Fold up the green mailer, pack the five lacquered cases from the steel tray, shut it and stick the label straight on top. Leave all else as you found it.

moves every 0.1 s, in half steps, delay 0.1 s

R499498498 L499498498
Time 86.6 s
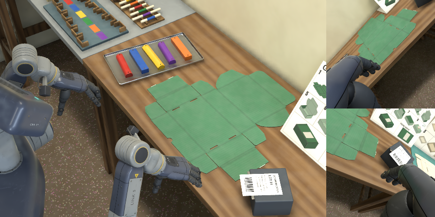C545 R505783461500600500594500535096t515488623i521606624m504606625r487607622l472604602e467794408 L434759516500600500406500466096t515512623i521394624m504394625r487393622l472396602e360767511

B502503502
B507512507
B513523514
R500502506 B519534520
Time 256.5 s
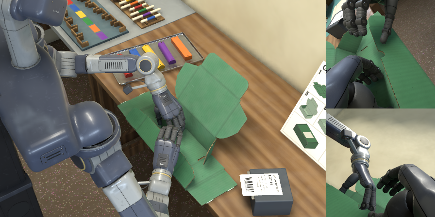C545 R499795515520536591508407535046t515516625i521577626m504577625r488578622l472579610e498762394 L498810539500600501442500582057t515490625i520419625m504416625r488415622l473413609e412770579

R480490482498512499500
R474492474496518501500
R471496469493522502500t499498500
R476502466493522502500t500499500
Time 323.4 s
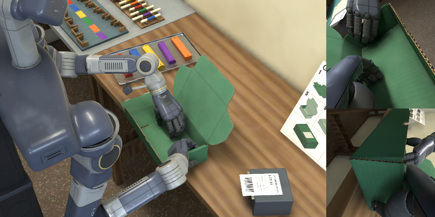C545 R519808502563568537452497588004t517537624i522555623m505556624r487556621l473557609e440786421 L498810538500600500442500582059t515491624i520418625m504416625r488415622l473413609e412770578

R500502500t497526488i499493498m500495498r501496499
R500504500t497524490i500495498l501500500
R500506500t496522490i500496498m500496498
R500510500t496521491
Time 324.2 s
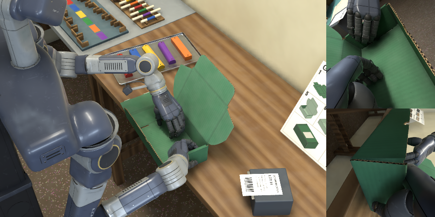C545 R519808502563568537452496588005t515536624i520555624m504556624r488556622l474557609e440786421 L498810538500600501442500582059t515491624i520418625m504416625r488415622l473413609e412770578

R501526498
R500530500t502519493i500495498m500497499r500497499
R500532500
hold
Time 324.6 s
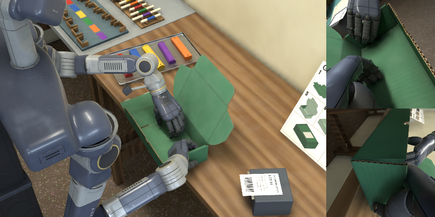C545 R519809502563568537453495588005t515535624i521555623m504556624r487556622l473557609e440786421 L498810538501600501442500582059t515491624i520418625m504416625r488415622l473413609e412770578

Ri500496499
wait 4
Rt502519493
hold
hold
R502524501t504528487i499491496m501494497r501496498l500499500
R502518501t505536481i499486493m501492496r501495498
R504510501t505537480 L498514499
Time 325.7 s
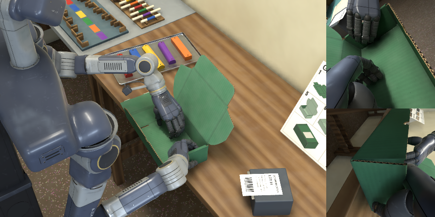C545 R519809502562569537453496588004t515536624i520555623m504555624r487555621l473557609e440786421 L498810538501600501442500582059t514491624i520418625m504416625r488415622l473413609e412770578

R504504501t505537480i500485493m500491496l500498499 L496500499
R501504502 L496480501
R500504500 L498458501
Rl500499500 L498446501496494499500t500501499i500499500
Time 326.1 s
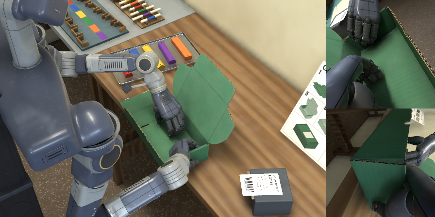C545 R520808503563568538451496587003t516536623i523554623m504555624r488556622l473556609e440787421 L498807539500600500443500582058t515490625i521417625m504416625r488415622l473413609e411770579

L496446501494488500500
L496450507489482501500t500501500
L495454509487476501500e484496506
R498506499 L495458511485472502500
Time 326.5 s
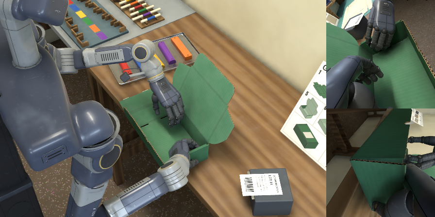C545 R520808503563567539451495587003t516536623i523555623m504555624r488555622l473556609e440786421 L497796540500600494434504575060t515491624i521416625m504416625r488415622l473413609e411768581

R500506500 L492462514485470502500
R504506501 L492470514485472502500
R508506502500498500500 L492480514485472502500
R512506503 L492490514485472502500
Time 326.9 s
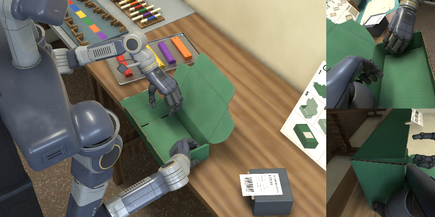C545 R521808503563567539451495587003t516537623i523555623m504555624r488555622l473556609e440787422 L496789542501599484421510560060t515491625i521416625m504416625r488415622l473413609e406769580

R515506506500498500500 L490498514487472503500
R519506507500496500500 L490500512487472503500
R521506508 L490502512485472502500
R523506508502496499500 L490502512485472500500
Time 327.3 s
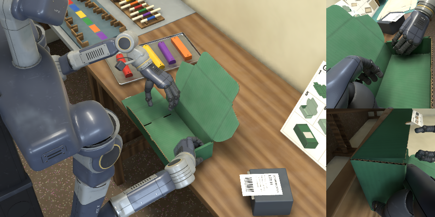C545 R524808505562567540449496586003t516537623i523555623m504555624r488555622l473556609e444788426 L494787545504596474410514541060t515491625i521416625m504416625r488415622l473413609e400773576

R524506509t504536481i497484492m501490495l501499500 L488500511485470500500e471520471
R526506510501496498500 L488500511487470503500e473518470
R526508511500496500500 L488502513487472503500e477518464
R526508511501496498500 L488502513485472502500
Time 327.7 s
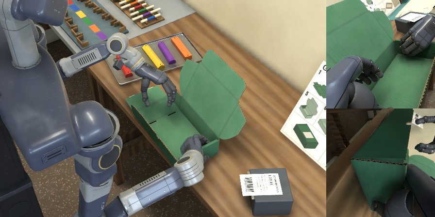C545 R529808507561567542447496584003t516537623i523555623m504555624r488555621l474556609e449790431 L492787548510593465403517518060t515491625i521416625m504416625r488415622l473413609e393778569

R524506509501496498500 L488502513485472502500
R524506509502496499500 L488502513487472503500
R524504509502496499500 L488502513487472503500
R521504508 L486502513485472502500
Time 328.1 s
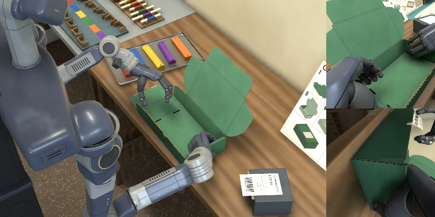C545 R535808511559568544444495583003t516537623i523555623m504555624r488555621l474556609e454791437 L490788551518588457402516492060t515491625i521416625m504416625r488415622l473413609e389783559

R517506507501496496500 L484504512485472502500
R513504506 L485502510487472503500
R510506503502498499500 L486502513487472503500
R508506502t503536481i497483492r501495498 L486504513485472502500
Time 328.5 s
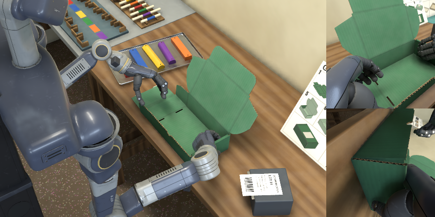C545 R539808512558568545442496581003t516537623i523555623m504555624r488555621l474556609e458791442 L487788554527583452406512469060t515491625i521416625m504416625r488415622l473413609e387787546

L484506512485472502500e542518404
R502508499 L486504513487474501500
R501510498i495482491 L487502511489478501500
R501514498 L488502507489480501500
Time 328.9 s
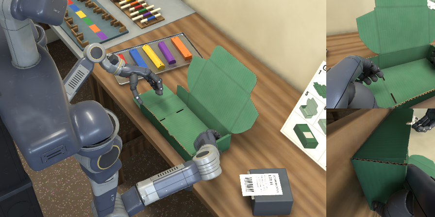C545 R539808513558567545442495581003t517536623i525554624m504555624r488555621l474556609e459791443 L485788558537578449414507449060t515491625i521416625m504416625r488415622l473413609e398791523

R501516498 L486506506489480503500e533488449
R501520498 L487506509491482504500e510492472
R500522500 L490504507493486502500e503496482
R501524498t504537480i497485493m501491496r500496498l499499500 L495502505496490501500e501500488
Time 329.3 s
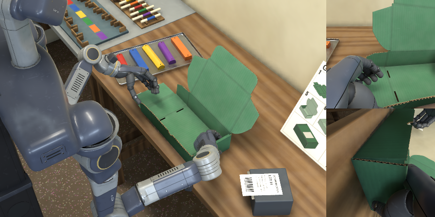C545 R539808513558568545442495581003t516537623i522555624m504555624r488555621l474555609e459791443 L482789560543575449422501437060t515491625i521416625m504416625r488415622l473413609e409788509

hold
hold
hold
R502522501
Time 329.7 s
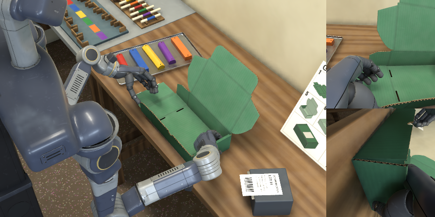C545 R539809513558568545442495581003t515537623i518555623m505555624r488555621l472555609e460791443 L482789560544574450424501434060t515491625i521416625m504416625r488415622l473413609e409788508

hold
hold
L504502501
hold
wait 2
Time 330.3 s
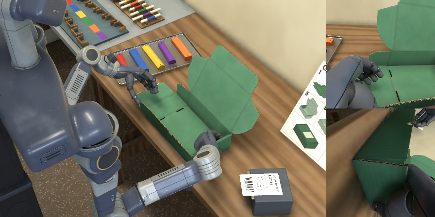C545 R539809513558568545442495581003t515537623i518555623m505555624r488555621l472555609e460791443 L482790560544574450424500435060t515491625i521416625m504416625r488415622l473413609e409788508

L502508501
L504516501e495498495
L504522501500498500500e492498492
L506526502e500496485
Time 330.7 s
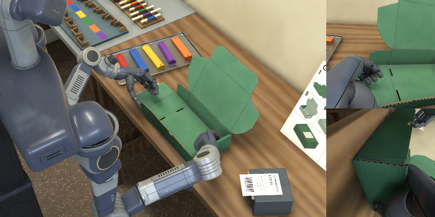C545 R539809513558568545442495581003t515537623i518555623m505555624r488555621l472555609e460791443 L482792560544574450424501434060t515491625i521416625m504416625r488415622l473413609e409788508

L506530502
L506530502
L504524499499498502500
L504516501
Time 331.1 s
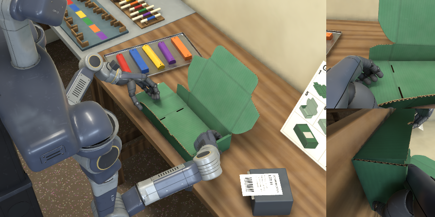C545 R539809513558568545442495581003t515537623i518555623m505555624r488555621l472555609e460791443 L483797560545574450425501434060t515491625i521416625m504416625r488415622l473413609e409787504

L507510506500500500500
L512502510499500498500
L519498514
L523498515497500497500
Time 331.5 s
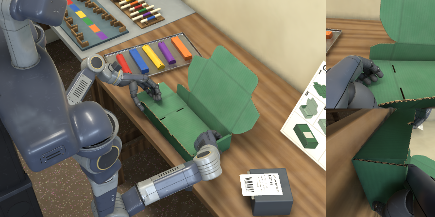C545 R539809513558568545442495581003t515537623i518555623m505555624r488555621l472555609e460791443 L485799562546573450426500433060t515491625i521416625m504416625r488415622l473413609e409787505

L527500516495500496500
L528500518495500495500e460512561
L531500515495500495500
L535500508495502495500t500497499
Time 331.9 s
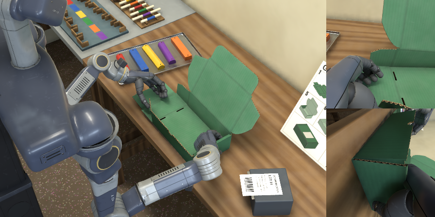C545 R539809513558568545442495581003t515537623i518555623m505555624r488555621l472555609e460791443 L491799565547570447425500434062t515493625i521416625m504416625r488415622l473413609e402790517

L537500502495504495500t500496499
L537498494495504495500
R500522500 L534498489500502494500
L532498484502500492500
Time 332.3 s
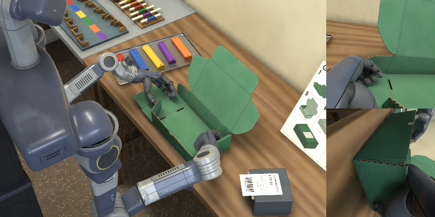C545 R539809513558568545442495582003t515537623i518555623m505555624r488555621l472555609e460791443 L498799564548567443423501436060t514491624i521416625m504416625r488415622l473413609e394790532

L529500477503500490500t501498501
L528500475502500492500t502498501
L526500474499502498500
L522502475497506503500
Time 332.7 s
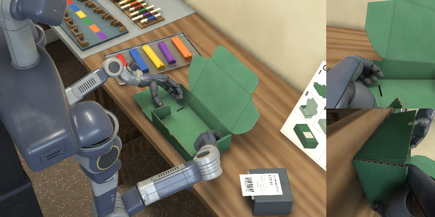C545 R539809513558568545442495581003t515537623i518555623m505555624r488555621l472555609e460791443 L504798560551565444423506437058t514489624i521416625m504416625r488415622l473413609e395791531

L517504478495506505500
L514506479495506505500t501501500
L512504480497504503500
L508504486498504501500
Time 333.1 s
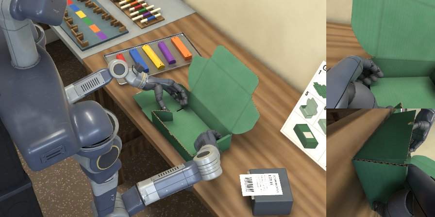C545 R539809513558568545442495582003t515537623i518555623m505555624r488555621l473555609e460791443 L507799554546565439420501440058t515489624i521416625m504416625r488415622l473413609e394790539

L505502491t501502500
hold
hold
Lt501502500
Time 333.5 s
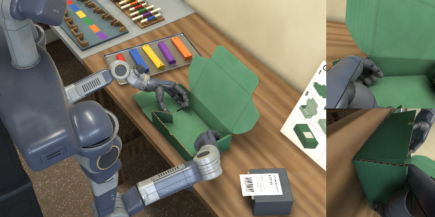C545 R539809513558568545442495581003t515537623i518555623m505555624r488555621l473555609e460791443 L508799553545564438419501441059t515490624i521416625m504416625r488415622l473413609e394790540

hold
hold
Lt500502500
hold
Lt500502500
hold
hold
hold
Lt499502500
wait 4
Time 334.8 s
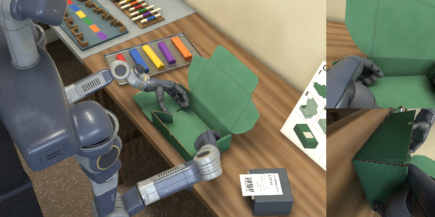C545 R539809513558568545442495581003t515537623i518555623m505555624r488555621l472555609e460791443 L508799553545564438419501441060t515491624i521416625m504416625r488415622l473413609e394790540

L496500507
L489500516
L483500524
L479498529e492498508
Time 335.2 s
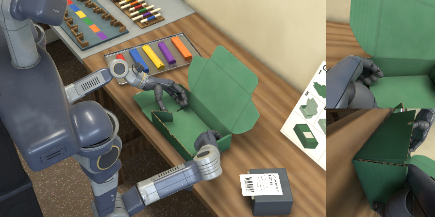C545 R539809513558568545442495581003t515537623i518555623m505555624r488555621l472555609e460791443 L506799555545564438419501441061t515492624i521416625m504416625r488415622l473413609e394790540

L477498537e489496518
L474498540501502502500t501500500
L473496542503502503500t500499500
L475492545503502503500
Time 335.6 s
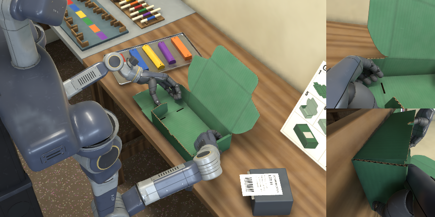C545 R539809513558568545442495582003t515537623i518555623m505555624r488555621l472555609e460791443 L501799564544565438419500442061t515492624i521416625m504416625r488415622l473413609e392789543

L479492546503504503500t500499500
L481494545503504503500
L488498544503508503500
L494500544503512503500
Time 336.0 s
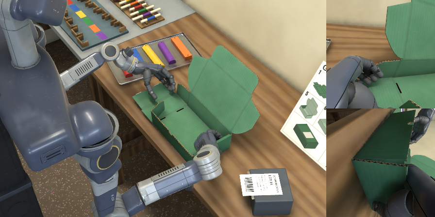C545 R539809513558568545442495582003t515537623i518555623m505555624r488555621l472555609e460791443 L496797574542567439417500444060t515491624i521416625m504416625r488415622l473413609e390787550

L507500548503518503500
L520500547504520501500
L535502531502512501500e524466563
L542504508500504500500
